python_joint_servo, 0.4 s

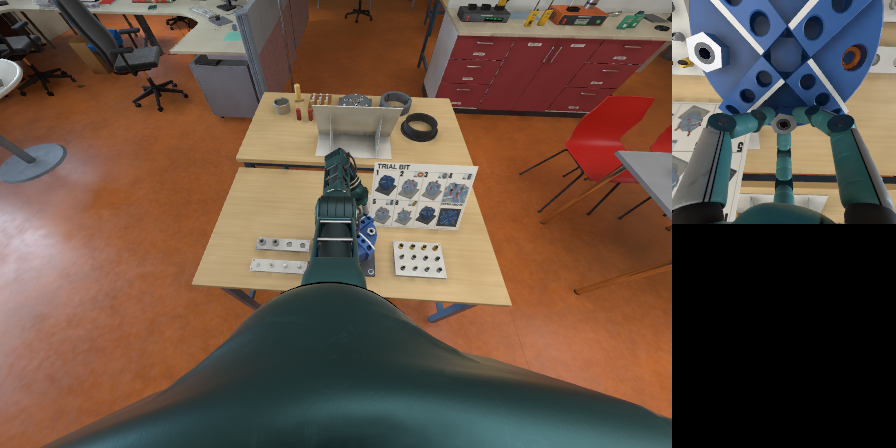R joints 6 54 27 -34 -102 -61, 586 -117 197, 0 0 -100, 60 80 0, 24, tips 0 -21 152, 17 10 152, -17 10 152. Torso joints 797. Camera 99 -7 917, 52 -5 -85, -9 -100 0
arm.servo_j([0.110, 0.948, 0.477, -0.601, -1.788, -1.057])
arm.gripper.move(0.024)
arm.move_thumb(0.000, -0.021, 0.152)
arm.move_index(0.017, 0.010, 0.152)
arm.move_middle(-0.017, 0.010, 0.152)
torso.move(0.797)

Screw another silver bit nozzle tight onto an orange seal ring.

arm.servo_j([0.105, 0.913, 0.576, -0.620, -1.823, -1.119])
arm.gripper.move(0.026)
arm.move_thumb(0.000, -0.023, 0.152)
arm.move_index(0.019, 0.011, 0.153)
arm.move_middle(-0.019, 0.011, 0.152)
